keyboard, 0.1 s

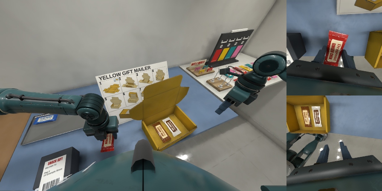R 331 348 269, -14 99 0, 76 11 64, 36. L -151 441 188, 0 100 0, 99 0 14, 49. Base. Head 0 45. Camera 561, 0 71 71, 100 0 0

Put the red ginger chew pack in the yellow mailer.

L> d28 r1 s3 q5 x6
